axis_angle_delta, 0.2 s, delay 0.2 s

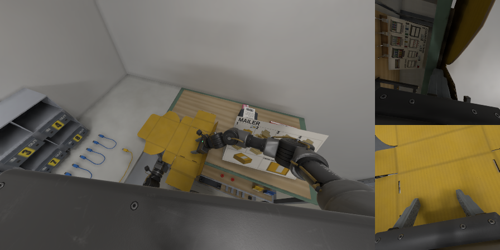R 466 -1 27, 15 56 -82, 97 -25 0, 80. L 405 173 4, 97 -25 -1, 1 0 100, 0. Base. Head 7 56. Camera 118 8 787, 56 7 -83, 12 -99 0

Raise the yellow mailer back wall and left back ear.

right position: 0.0 0.0 -1.1; rotation: -0.85 0.53 0.05 0.7; gripper: 8.0
left position: 0.2 0.0 1.1; rotation: -0.63 -0.72 -0.30 0.1
head: -0.1 -0.1
